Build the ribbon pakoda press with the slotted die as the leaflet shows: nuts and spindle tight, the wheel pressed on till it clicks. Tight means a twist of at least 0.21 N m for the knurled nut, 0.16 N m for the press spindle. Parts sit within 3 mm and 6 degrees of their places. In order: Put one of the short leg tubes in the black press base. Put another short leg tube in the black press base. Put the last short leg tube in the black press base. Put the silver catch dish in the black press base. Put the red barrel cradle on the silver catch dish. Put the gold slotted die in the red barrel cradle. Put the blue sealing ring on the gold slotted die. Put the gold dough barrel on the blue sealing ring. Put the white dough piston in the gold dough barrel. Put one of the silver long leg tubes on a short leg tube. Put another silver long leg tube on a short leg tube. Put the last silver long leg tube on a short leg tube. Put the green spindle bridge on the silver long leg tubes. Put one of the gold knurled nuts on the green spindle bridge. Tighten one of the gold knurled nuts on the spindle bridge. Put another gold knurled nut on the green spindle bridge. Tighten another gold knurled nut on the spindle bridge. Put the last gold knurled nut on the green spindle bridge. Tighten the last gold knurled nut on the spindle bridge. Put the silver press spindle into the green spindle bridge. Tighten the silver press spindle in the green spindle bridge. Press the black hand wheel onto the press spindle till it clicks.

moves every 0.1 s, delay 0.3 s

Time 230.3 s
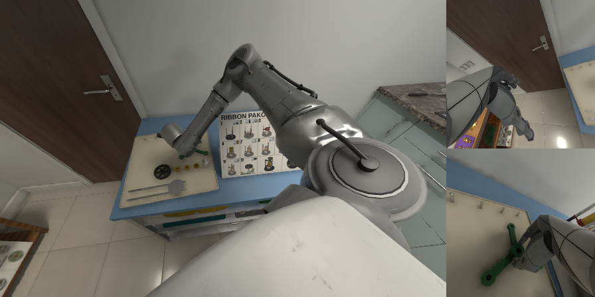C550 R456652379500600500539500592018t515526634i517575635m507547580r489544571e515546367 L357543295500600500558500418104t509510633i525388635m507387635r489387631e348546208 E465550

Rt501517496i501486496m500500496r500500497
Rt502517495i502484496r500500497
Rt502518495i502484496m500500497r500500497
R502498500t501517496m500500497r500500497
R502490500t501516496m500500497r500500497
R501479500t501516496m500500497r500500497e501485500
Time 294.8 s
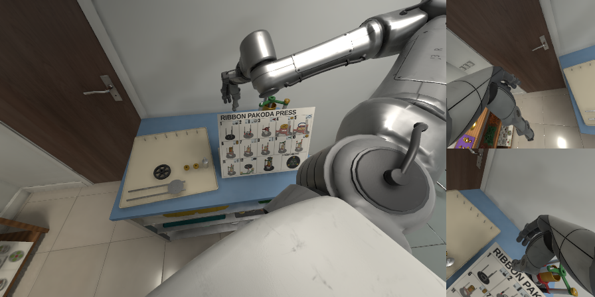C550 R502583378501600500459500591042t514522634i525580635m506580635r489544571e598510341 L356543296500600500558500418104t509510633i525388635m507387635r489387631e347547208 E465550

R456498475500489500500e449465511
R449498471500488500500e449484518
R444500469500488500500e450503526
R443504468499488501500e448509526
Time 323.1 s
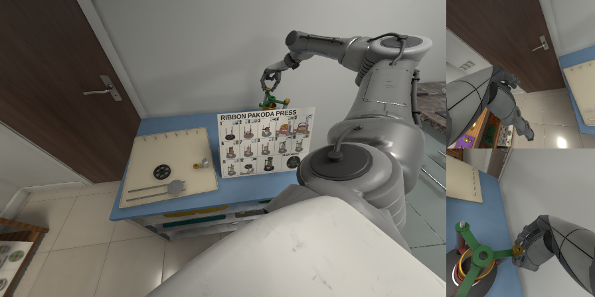C550 R558603444501600501414500550022t515531634i526570636m507567635r489544571e599535348 L356543295500600500558500418104t509510633i525388635m507387635r489387631e347546207 E465550

R498498498501539501500t500509498i499492498m499494498r500500497
R498498498501540501500t500509498r500500497
R498498498502543501500t500509498r500500497
R498498498502546500500t500510497m500496499r500501497
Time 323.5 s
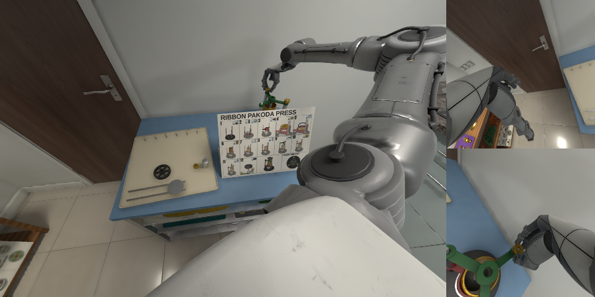C550 R558603444501600499454501589019t516534634i526571636m507568635r489544567e604530343 L356542295500600500558500418104t509510633i525388635m507387635r489387631e347546208 E465550

R498498499502551500500t500510497r500501497
R498498499501555500500t500510497r500501497
R498497500501556500500t500510497m500497499r500501498
R498497500501557499500t500511497e456517532
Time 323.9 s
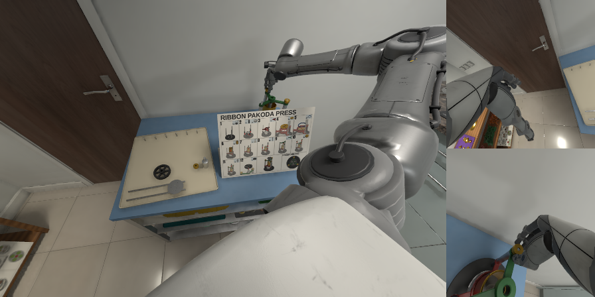C550 R558603444500600499517501599019t516533634i526570636m506566635r489544563e601533346 L356542296500600500558500418104t509510633i525388635m507387635r489387631e347546208 E465550

R498498500501557499500t500512497m500498499r500502499
R498497500501556499500t500507498i499497499m500499499r500501500e445516531
R499497500500556499500t500501500i500499500m501500500r500499500
R499497500500548499500t500499500i500501500m500501500
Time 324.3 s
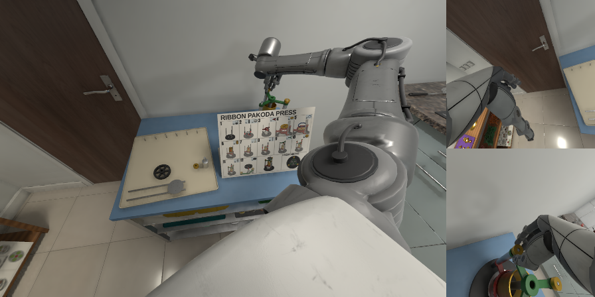C550 R558603444499600500584501554019t515532634i526569635m506565635r489546561e586539358 L356542296500600500558500418104t509510633i525388635m507387635r489387631e347546208 E465550

R499498499500527498500
Rt500499500i500502500m499500500
R501498498501502499500i500502500
Rt499496500i500505500m500503500
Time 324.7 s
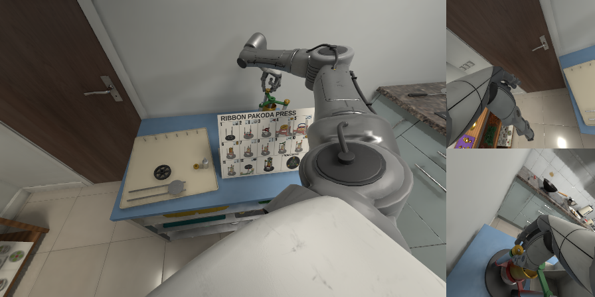C550 R558604444499600500599501485022t515530634i526569636m507568635r489545561e568546365 L356544295500600500558500418104t509510633i525388635m507387635r489387631e347547207 E465550

Rt499494500i500505500m500507500r500499504
Rm501507500r500499506
Rt500499500r500498507
R500499500r500499506
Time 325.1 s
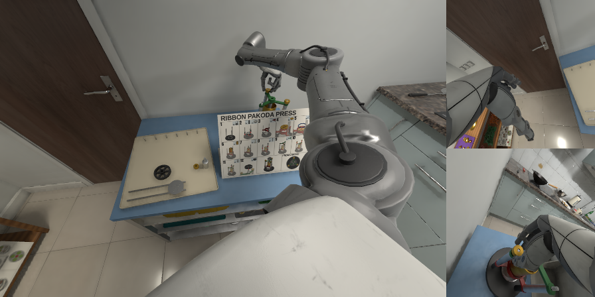C550 R558603444500600501598500481027t515528635i526573635m506569635r489545561e567546366 L356543295500600500558500418104t509510633i525388635m507387635r489387631e347547207 E465550

Ri499500500r500500504
Rr500501503
hold
Rr500500501
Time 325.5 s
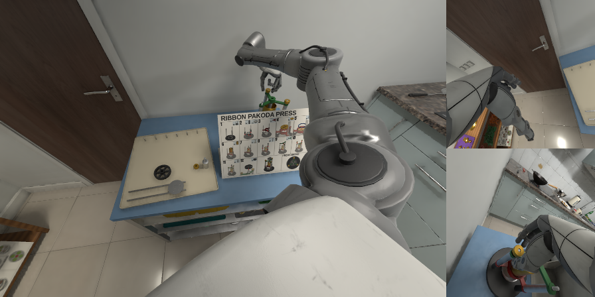C550 R558604444500600501598500481034t514525634i526576636m507575635r489543569e566546366 L356543295500600500558500418104t509510633i525388635m507387635r489387631e347547207 E465550

R501499498500498500500
R500499499500483500500
R500498499500463500500e535486487
R501498498500452500500
R502498496500449501500
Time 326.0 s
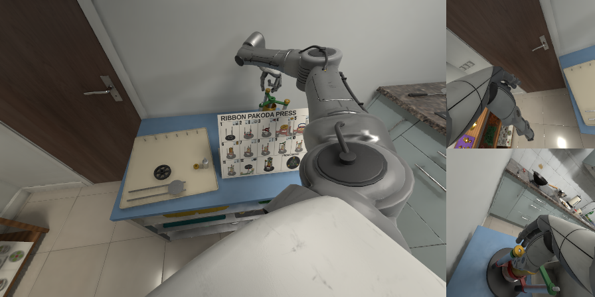C550 R558604444500600500599500485034t514525634i525576636m507575635r489544571e569546365 L356543295500600500558500418104t509510633i525388635m507387635r489387631e347547207 E465550

R501498497500449501500
R501499498500449501500
R500499499500448501500
R500498498500448501500t500502500i500499500m500499500
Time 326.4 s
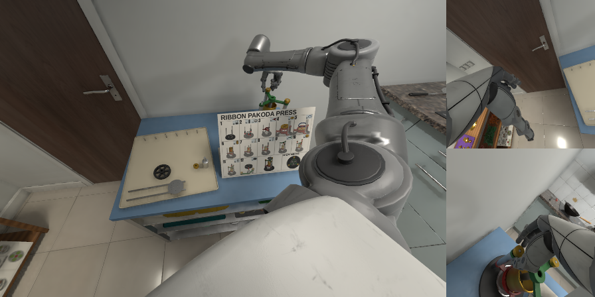C550 R558603444501600500585500552034t514525634i525576636m507575635r489543571e589538356 L356542295500600500558500418104t509510633i525388635m507387635r489387631e347546208 E465550

R501498498501449502500t501506500i500495500m500496500
R501498498501449502500t501506500m500495500e515487485
R501497499501453502500t501506500i500495500m500495500
R501497500501459501500t501505500i500495500m500495500
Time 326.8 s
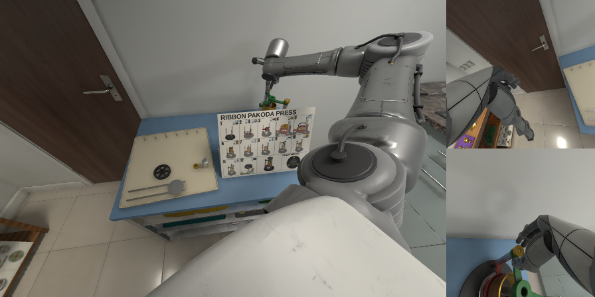C550 R557603444501600499526501597032t515526634i525575636m507575635r489543571e602532345 L356542295500600500558500418104t509510633i525388635m507387635r489387631e347546208 E465550

R502498500500462501500t500500499i500494500m500499500
R501498500500462501500t500503499i500499500
R501498500500462501500t501508498i500498499m500498499r500500499
R500498499500476501500t501513497i499496498m500495498r500500497
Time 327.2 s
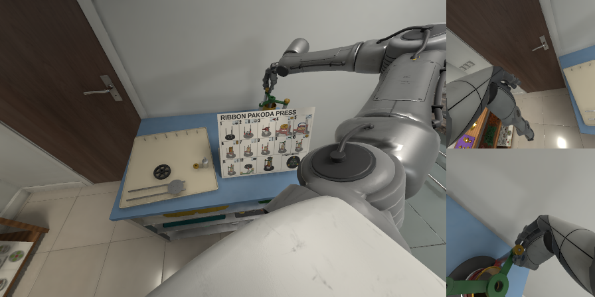C550 R558603444501600499461501592022t515532635i525570636m507570636r489543571e603530344 L356542296500600500558500418104t509510633i525388635m507387635r489387631e347546208 E465550

R500498498500505501500t501513497i499494498
R500498498500529500500t501512497i499493498m500496499r500500497
R499497498500537500500t501510497r500500497
R498498498501537500500t501511497r500500497
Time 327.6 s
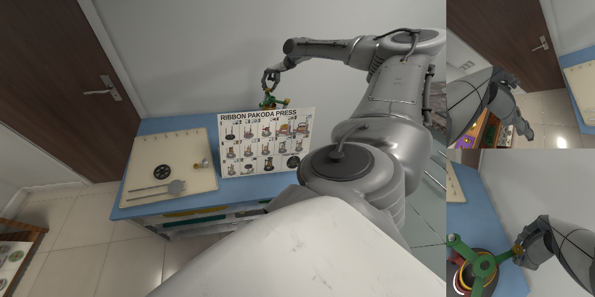C550 R558603444500600500428500570020t516533634i526570636m507568635r489544569e601532345 L356542295500600500558500418104t509510633i525388635m507387635r489387631e347546208 E465550

R498498499501538500500t501511497r500500497
R498498499501544500500t501511497r500501497
R498498499501549500500t501512497r500501497
R498498499501551500500
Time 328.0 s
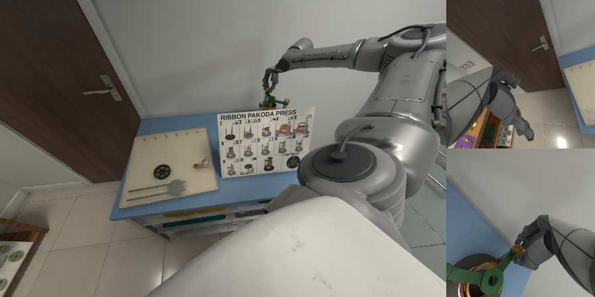C550 R558603444500600499473501596019t516533634i526570636m507568635r489544566e604530343 L356542296500600500558500418104t509510633i525388635m507387635r489387631e347546208 E465550

R498498500501551499500t501512497r500501497
R498498501500551499500
R499498501500551499500
R499498500499552499500t501513497i499495499r500501499e453517530
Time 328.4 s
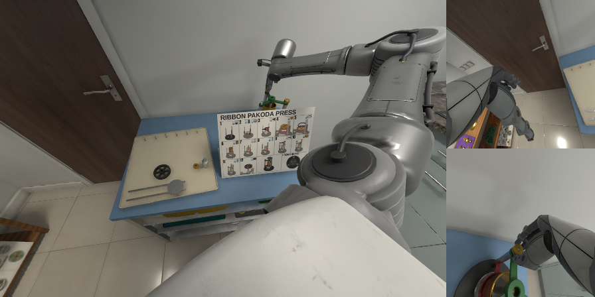C550 R558603444499600500543501590020t516533634i526569635m507567635r489545563e597535349 L356542296500600500558500418104t509510633i525388635m507387635r489387631e347546208 E465550

R499498500499552499500t501510497i499497499m500498499
R499498501499552499500t500504499i500499500m500499500e443515526
R500498500499548498500t500500499i500501500m500501500r500499501
R500498499499530498500t500500499
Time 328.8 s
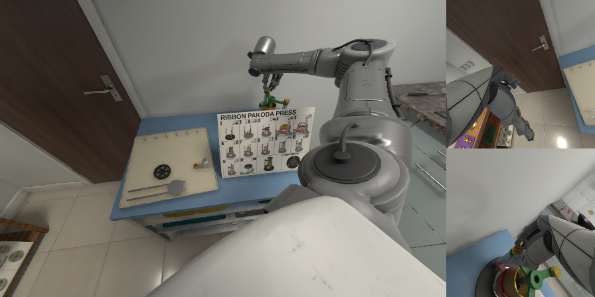C550 R558603444499600500593501536020t515531635i525568635m507567635r489546560e581542361 L356543296500600500558500418104t509510633i525388635m507387635r489387631e347546208 E465550

R500499498499511499500t500501500i500502500m500501500
Rt500499500m500500499
Rt500497500i500504500m500502499
Rt499494500i500506500m500506500r500499503
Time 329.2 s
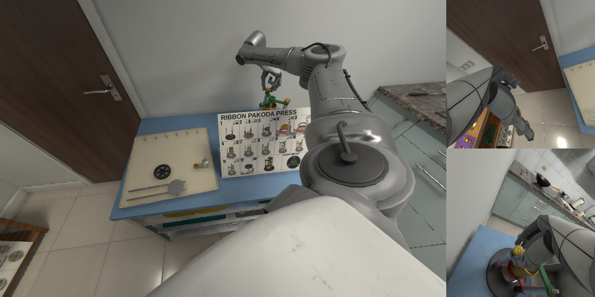C550 R558603444500600500598500482023t515530634i525569635m507569635r489545561e567545365 L356543295500600500558500418104t509510633i525388635m507387635r489387631e348546207 E465550

Rr500499506
Rt500498500r500499506
R500499499500488500500r500499506
R500498499501467500500t500501500r500500504
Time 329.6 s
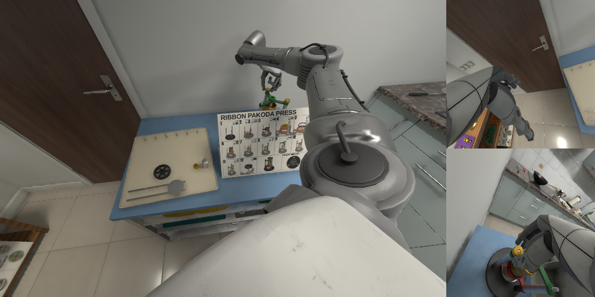C550 R558603444500600500598500482032t514526634i525574635m507573635r489544563e566545366 L356542295500600500558500418104t509510633i525388635m507387635r489387631e347546208 E465550

R502498498501452500500t500501500r500500503
R501498497500446501500r500500502e548482477
R500499497500445501500
R500499498500445501500
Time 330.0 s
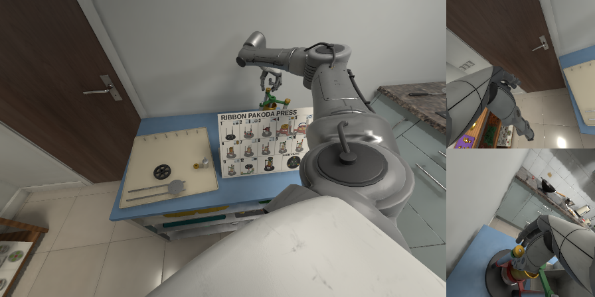C550 R558603444501600500599499513035t514525634i525576635m507575635r489544570e579542361 L357543295500600500558500418104t509510633i525388635m507387635r489387631e348546207 E465550

R500499498500446501500
R500498498500446501500
R501498498501447501500t501504500i500496500m500497500
R501498498501449502500t501506500i500495500m500495500
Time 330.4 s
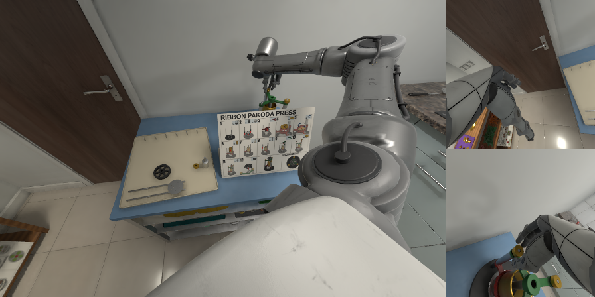C550 R558603444501600499559500581034t514525634i525576635m507575635r489543571e596535350 L356543295500600500558500418104t509510633i525388635m507387635r489387631e347546208 E465550

R501498498500453502500i500495500m500495500
R502497500500458501500t501505500i500495500m500495500
R501497500501461501500t501504500i500499500m500498500
R501498499500462501500t500501500m500501500
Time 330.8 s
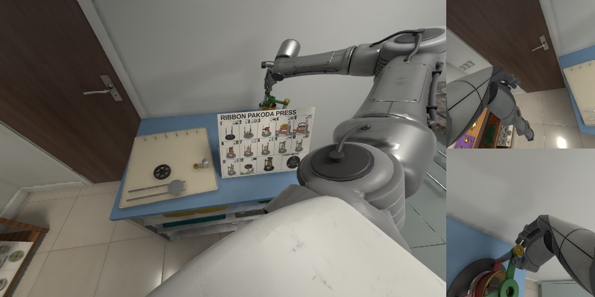C550 R557603444501600499487501599026t515530634i525572635m507572635r489543571e604530343 L356542296500600500558500418104t509510633i525388635m507387635r489387631e347546208 E465550

R500497499500461501500t500504499i500497499m500498499
R499497499500460501500t501508497i499494498m500496498r500500497e482526520
R499498499500481501500t501511497i499493498m500494498
R500500498499514501500t501511497r500500497
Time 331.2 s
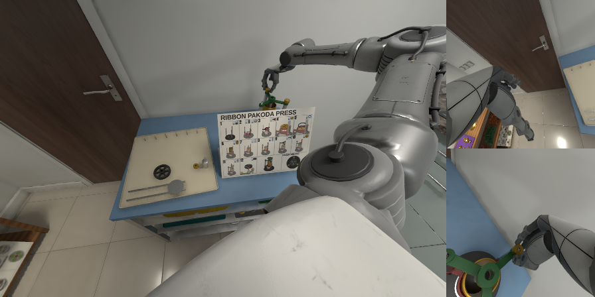C550 R558603444501600500434501575023t515532635i526572636m507570636r489543571e601533346 L356543296500600500558500418104t509510633i525388635m507387635r489387631e347546208 E465550

R500498498499535500500t501511497r500500497
R500498497500540500500t501510497r500500497
R499499498501540500500t500510498i499494499r500500497
R498499498501540501500t500509498r500501497
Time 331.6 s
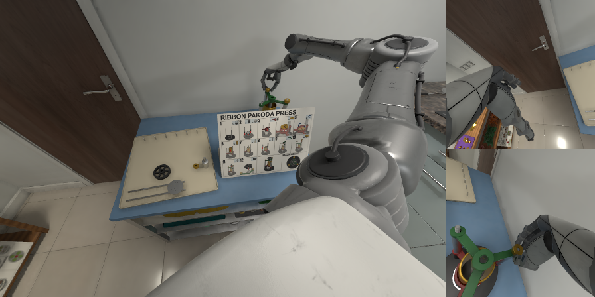C550 R558603444501600500428501569019t516533634i526570635m507568634r489543568e602533345 L356543295500600500558500418104t509510633i525388635m507387635r489387631e347546207 E465550

R498499498501543501500t500510498r500501497
R498499499501547500500t500510497r500501497
R498499499501551500500t500510497
R498499500501553500500t500510497r500501498
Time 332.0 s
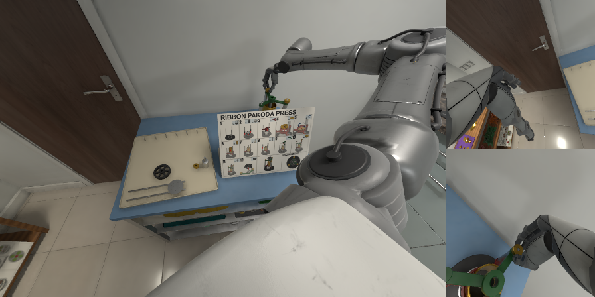C550 R558603444500600499479501598019t516533634i526569635m507568635r489544564e604532343 L356542296500600500558500418104t509510633i525388635m507387635r489387631e347546208 E465550

R498499500501555499500t500511497
R498499500501555499500t500511497r500501499e459518531
R499499500500555499500t501512497i500496499r499501499
R499499500500555499500t500509498i500497499m500498500e445516532
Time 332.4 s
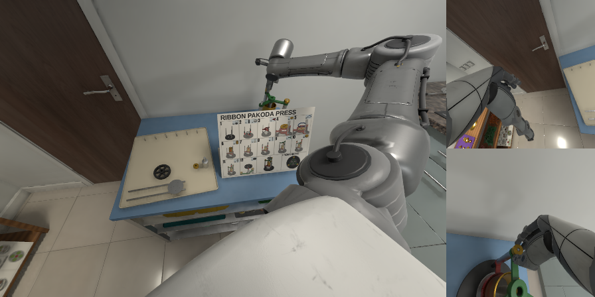C550 R558603444499600500551501586020t516532634i525569635m507567634r489545561e596538351 L356542296500600500558500418104t509510633i525388635m507387635r489387631e347546208 E465550

R499499501500555499500t500504499i500499500m500499500r500500501
R499499501500553498500t500499500i499500500m500501500r501499501
R500499500500535498500i500501500
R500499499500514498500i500501500
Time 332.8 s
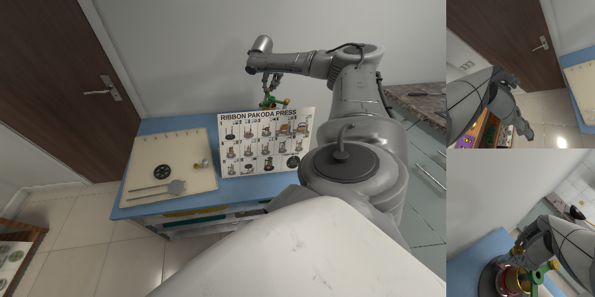C550 R558603444499600500597501523020t515532634i526568635m507567635r489546560e577544362 L356543296500600500558500418104t509510633i525388635m507387635r489387631e347546208 E465550

R501499498500503499500t500499500i500502500m500500499
Rt500498500i500503500m500502500
Rt499495500i500506500m500506500r500499502
Rt499495500r500499506
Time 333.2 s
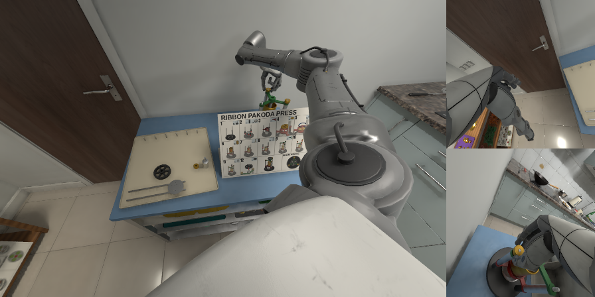C550 R558603444500600500598500482023t515530634i526569635m507569635r490545561e567547365 L356543295500600500558500418104t509510633i525388635m507387635r489387631e347546207 E465550

Rt500497500
Rr500499506
R500498498500488500500t500501500r500499505
R500498498500466500500e534490488
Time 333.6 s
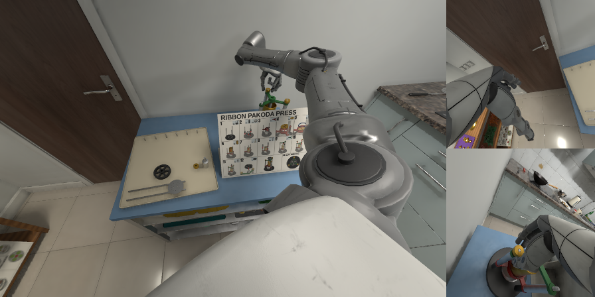C550 R558603444500600500598500482034t514525634i526575635m507575635r490544565e566548366 L356543295500600500558500418104t509510633i525388635m507387635r489387631e347546208 E465550

R501498498500450500500
R502498497500445501500
R501498497500443501500e547480473
R500498498500443501500
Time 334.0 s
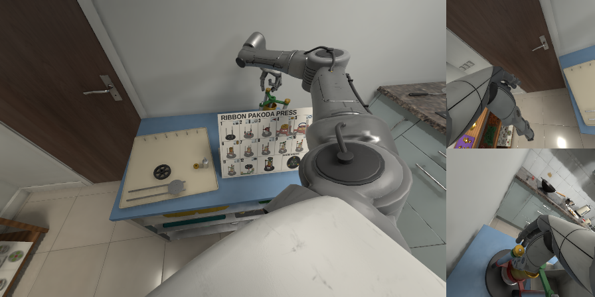C550 R558603444501600500599499514034t514526634i526576635m507575635r490543571e579544361 L357543295500600500558500418104t509510633i525388635m507387635r489387631e348546207 E465550

R500499498500444501500
R500498499500444502500
R501497499500446502500t501504500i500496500m500498501
R501497499501451502500t501506500i500495500m500496501
